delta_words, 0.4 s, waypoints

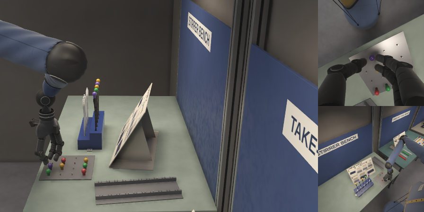R -428 803 1534, 0 100 0, 43 0 90, 21, tips 0 -23 176, 15 21 178, -15 21 178. Base. Camera 866, 1 34 94, 100 -3 0

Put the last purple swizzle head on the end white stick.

R left 1 down 28 away 1 tipaway 0 close 1t500501500i500500500m500500500 B500500500
